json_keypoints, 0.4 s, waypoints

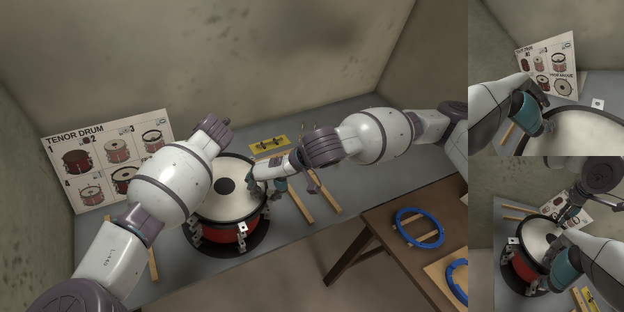R 569 -164 202, 0 0 -100, 90 44 0, 32, tips 21 32 154, 29 84 155, 6 84 154. L 807 -47 202, 0 0 -100, -90 -44 0, 32, tips 22 -31 154, 30 -84 155, 6 -84 154. Base. Camera 323 218 877, 47 -47 -75, -71 -70 0
{"right": {"points": [569.1, -163.2, 322.4, 545.5, -175.0, 202.5, 592.0, -152.2, 202.3], "thumb": [21.2, 31.7, 153.6], "index": [29.3, 83.6, 154.6], "middle": [6.2, 84.1, 154.3]}, "left": {"points": [807.2, -46.5, 322.5, 783.1, -58.1, 202.6, 830.4, -35.2, 202.4], "thumb": [21.5, -31.4, 153.7], "index": [30.2, -84.3, 154.9], "middle": [5.9, -84.3, 154.3]}, "base": [0.0, 0.0, 0.000]}

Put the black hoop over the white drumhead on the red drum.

{"right": {"points": [568.5, -163.4, 338.4, 545.2, -175.2, 218.4, 592.4, -152.1, 218.5], "thumb": [21.5, 32.3, 152.7], "index": [30.3, 83.6, 154.6], "middle": [6.2, 84.8, 155.0]}, "left": {"points": [806.5, -46.5, 336.5, 784.4, -57.5, 216.4, 829.2, -35.8, 216.5], "thumb": [21.4, -34.1, 153.1], "index": [29.9, -84.9, 155.0], "middle": [5.8, -84.0, 154.2]}, "base": [0.2, -0.1, 0.000]}
